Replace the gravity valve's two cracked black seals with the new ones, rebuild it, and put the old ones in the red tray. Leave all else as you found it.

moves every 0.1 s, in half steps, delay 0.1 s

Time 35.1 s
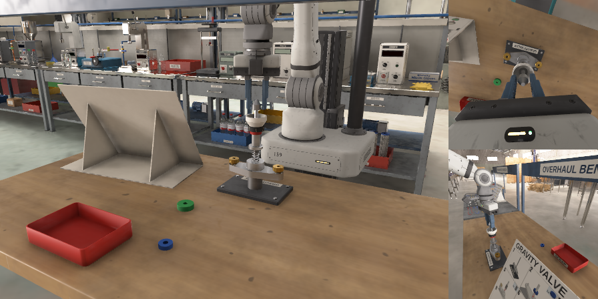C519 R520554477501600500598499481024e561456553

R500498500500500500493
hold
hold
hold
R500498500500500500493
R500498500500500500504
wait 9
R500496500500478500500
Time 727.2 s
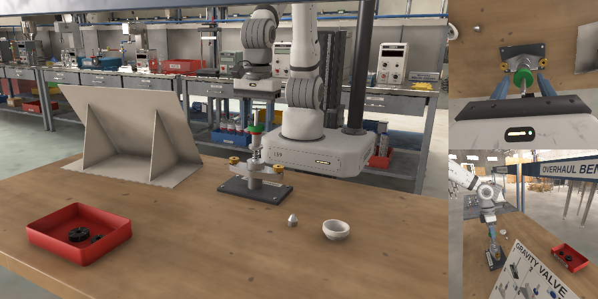C519 R521568479499600501414499551063e558457547

hold
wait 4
R500490500
R500478500
R501464502
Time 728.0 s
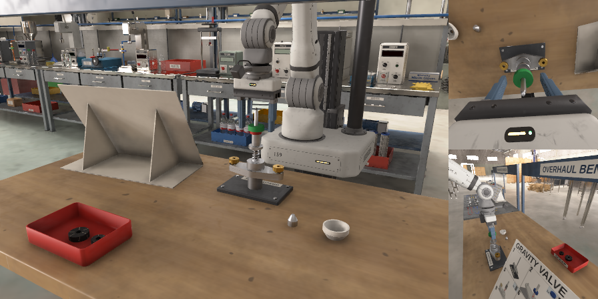C519 R521567479499600501414499551072e559457547

R501456502
R500448500
R501444497
R506442488
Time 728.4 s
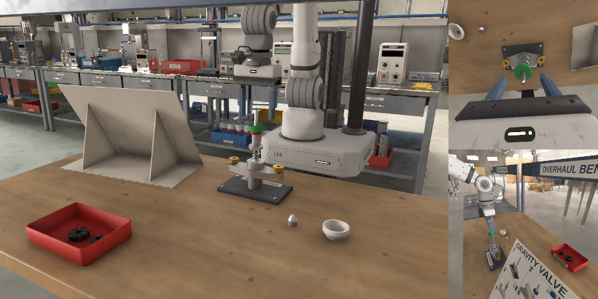C519 R521558479499600501414499551072e561456551

R515448475
R526468453
R536490436
R540504428
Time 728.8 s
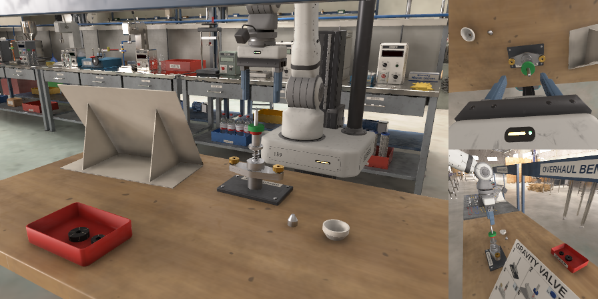C519 R524548474499600501414498551072e562456552

R542508430
R542512430
R542520430
R541532436
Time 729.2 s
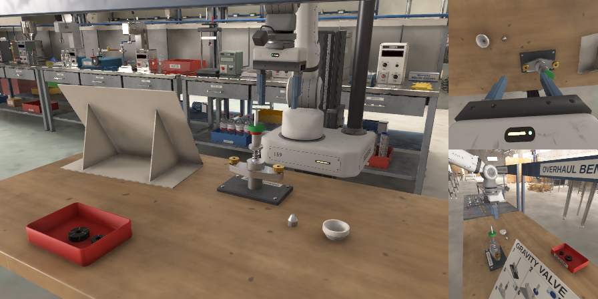C519 R533549459499600502414498551072e560458541

R538542442
R537548445
R536552446
R536554446
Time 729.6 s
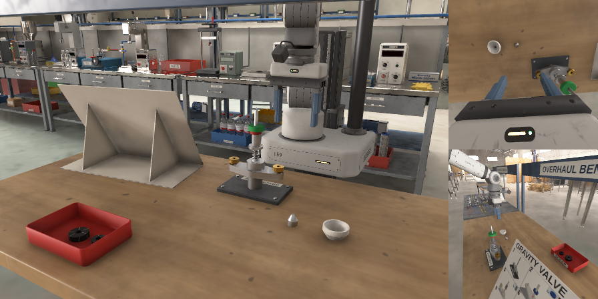C519 R541557447499600502414498551072e560462529

R536554446
R536552446
R537552448
R537552448
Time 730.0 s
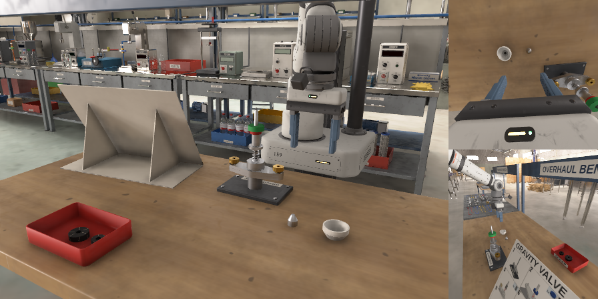C519 R549569435499600502414498551072e561468517

R537552448
R531554454
R527556462
R518554473
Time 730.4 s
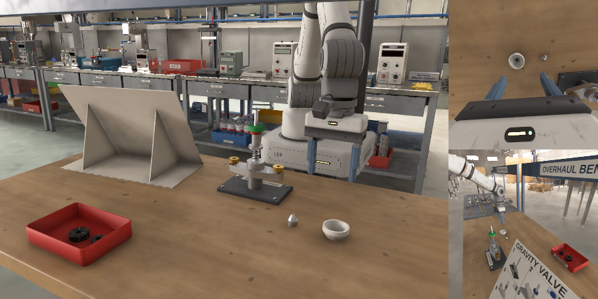C519 R557580425499600502414498551072e563475505

R510552483
R503550493
R500548500
R500542500
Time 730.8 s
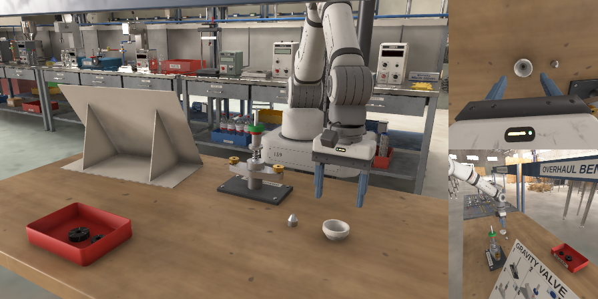C519 R559591421499600501414498551072e564481498

R500538500
R500530500
R501522502
hold
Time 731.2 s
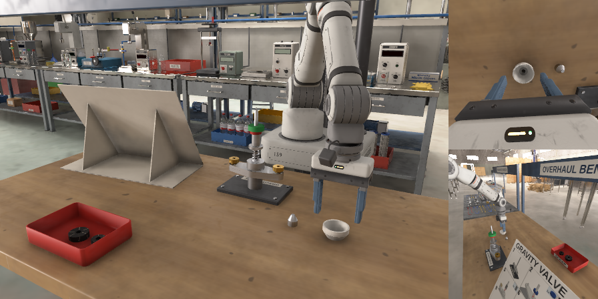C519 R559600421499600501414499551072e563484495

R500502500
hold
hold
R500502500
R500506500
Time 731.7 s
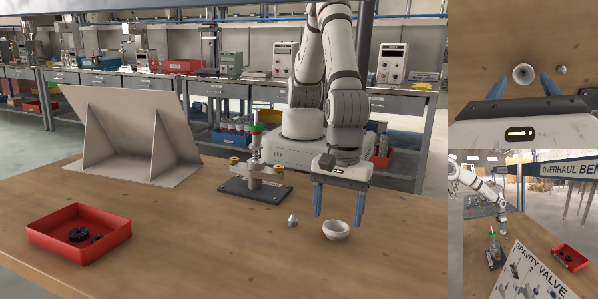C519 R559601421499600501414499551072e563485494

R501512502
R501514502
R501516502
R498516501
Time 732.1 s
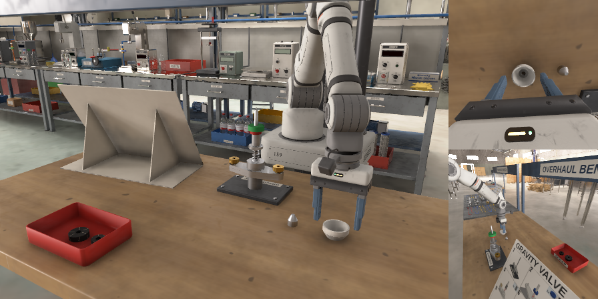C519 R559603421499600501414499551072e563485493

R498518501
R500516500
R500516500
R500516500
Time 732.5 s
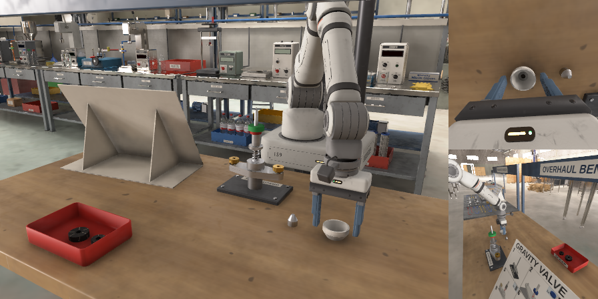C519 R559607421499600501414499551072e563487492

R498514501
R500510500
hold
hold
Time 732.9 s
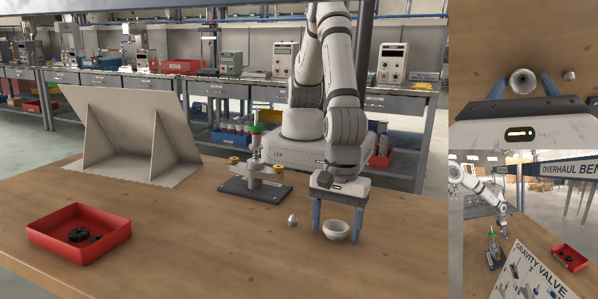C519 R559610421499600501414499551072e563489490

hold
R500500500500500500496
hold
hold
R501498502500500500496
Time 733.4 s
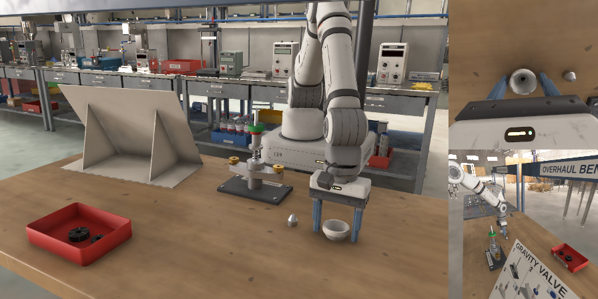C519 R559610421499600501414499551068e563489490

hold
R500500500500500500496
hold
R498500501500500500496
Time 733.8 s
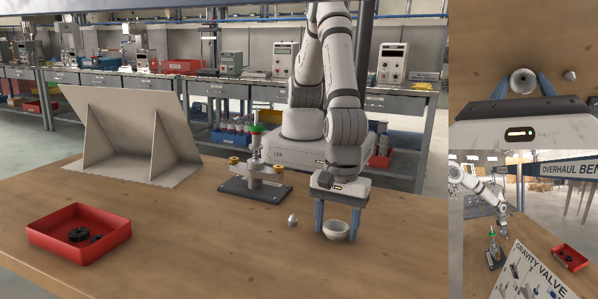C519 R559610421499600501414499551060e563489490

hold
R500498500500500500496
hold
R500500500500500500496
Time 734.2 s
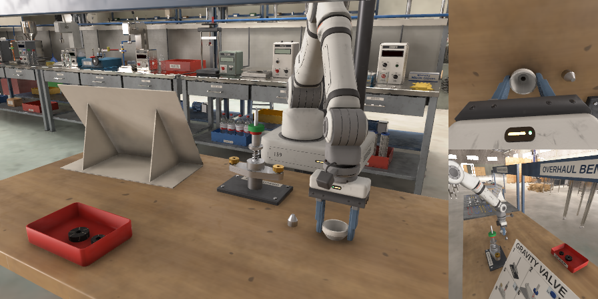C519 R559610421499600501414499551054e563489490

hold
R500500500500500500496
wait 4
R501496502
R501492502
R500484500
R500480500
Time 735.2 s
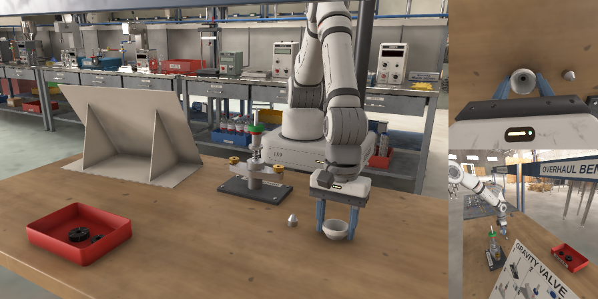C519 R559609421499600501414499551053e563488491

R500474500
R500470500
R498464501
R498462504
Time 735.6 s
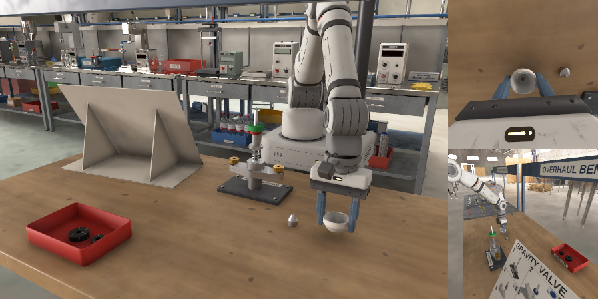C519 R559604421499600501414499551053e563486493

R496460508
R494460512
R490458517
R488456518
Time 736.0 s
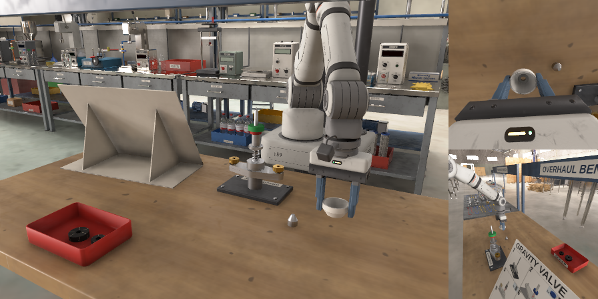C519 R558596422499600501414499551053e563482497

R486456522
R484456523
R484456523
R485456525
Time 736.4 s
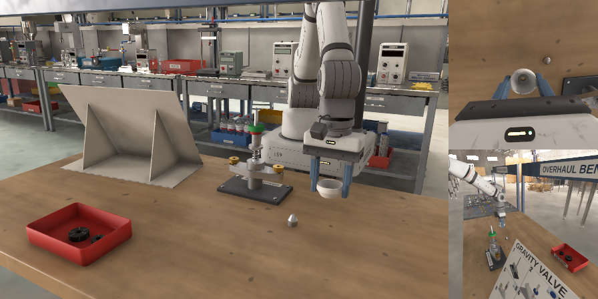C519 R555587426499600501414499551053e562476504

R485456525
R484456526
R484456526
R485456525
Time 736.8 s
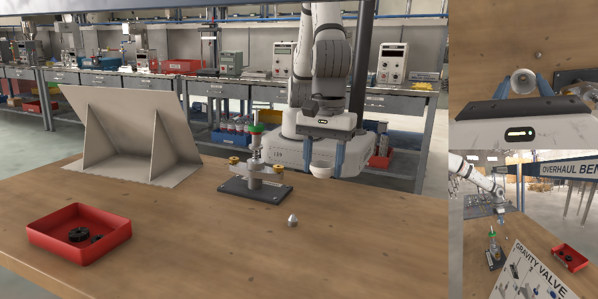C519 R552578431499600501414499551053e561471511

R487456524
R486456522
R484456523
R485456525
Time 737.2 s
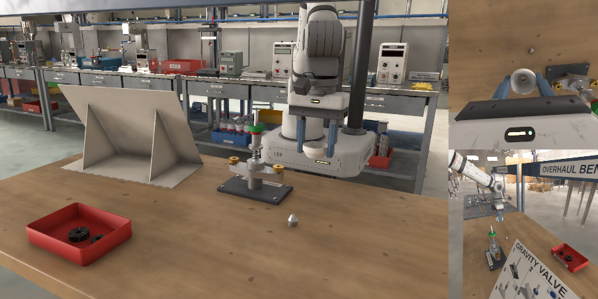C519 R549569436499600501414499551053e561467518

R485456525
R484456526
R480460528
R480464531
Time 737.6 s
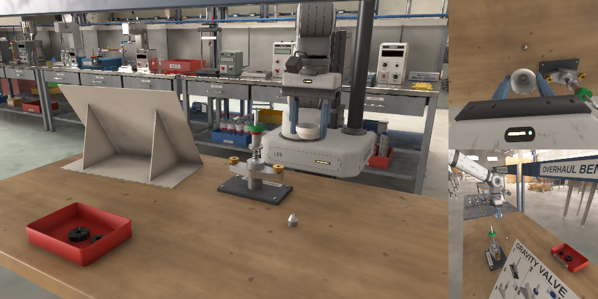C519 R546559441499600501414499551053e561464525

R478468535
R477472538
R474478540
R475480541
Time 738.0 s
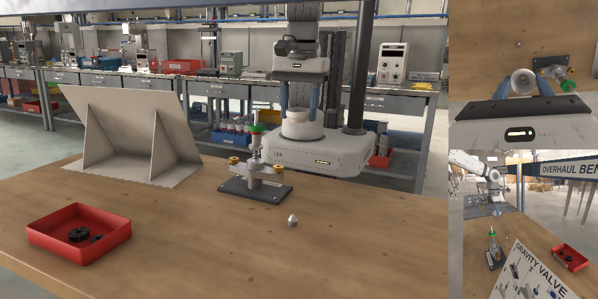C519 R541553449499600501414499551053e561461533

R474482543
R474484543
R472484544
R474486543
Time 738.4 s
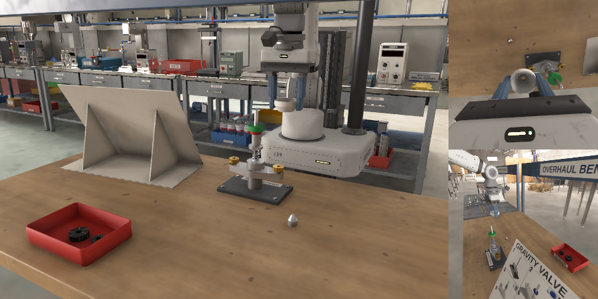C519 R535549457499600501414499551053e561458541

R474488540
R476492539
R475494537
R476496536
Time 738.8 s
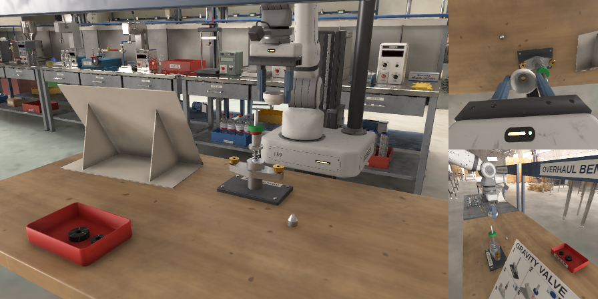C519 R530547466499600501414499551053e561457547

R479498534
R481504532
R482506530
R484506526
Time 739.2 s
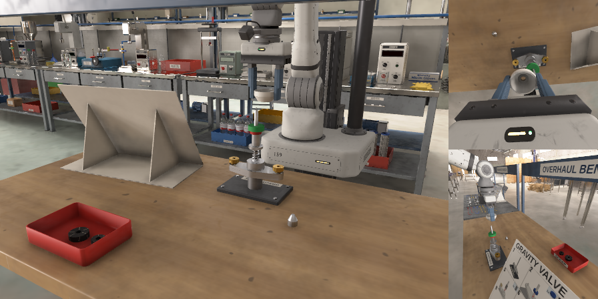C519 R525547473499600501414499551053e562456552

R486506522
R488504518
R492502513
R494502509
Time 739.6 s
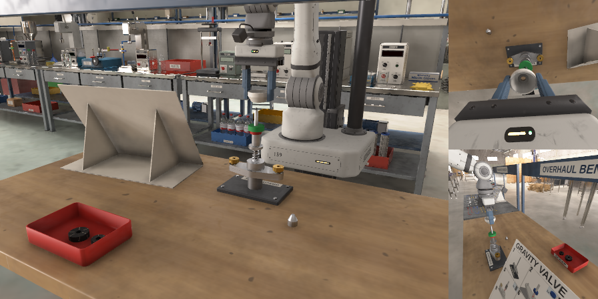C519 R522548478499600501414499551053e562456554

hold
hold
hold
hold
hold
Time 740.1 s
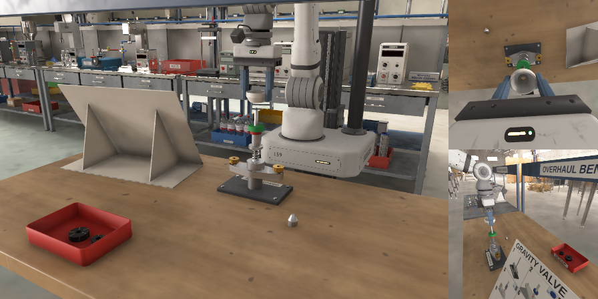C519 R521548479499600501414498551053e562456554

R500502500
R500504500
R498508501
R500508500
R500508500
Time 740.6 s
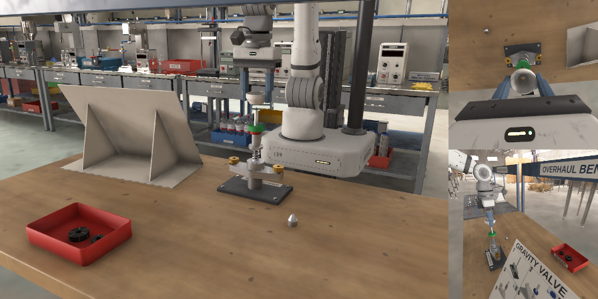C519 R521549479499600501414498551053e562456554

R500508500
R500508500
R500506500
R500506500
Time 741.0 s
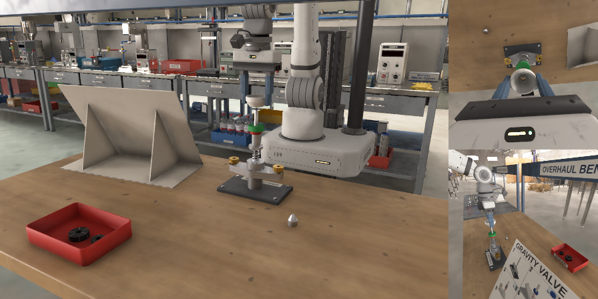C519 R521551479499600501414499551053e562456553

R500506500
R500506500
R500506500
hold
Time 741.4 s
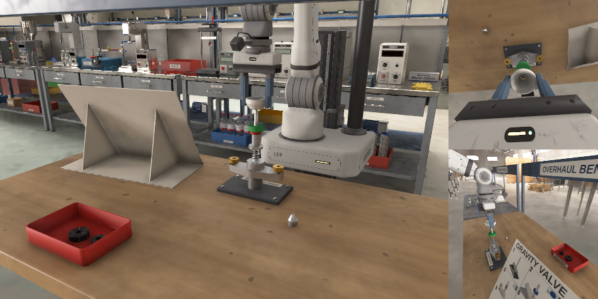C519 R521552479499600501414499551053e562456553

R500504500
R500506500
R500506500
R500504500
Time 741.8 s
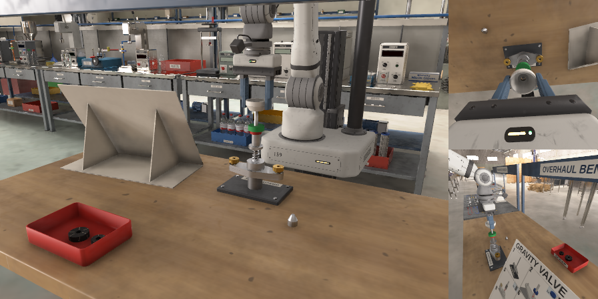C519 R521553479499600501414499551053e561456553

R500504500
R500506500
R500506500
R500506500
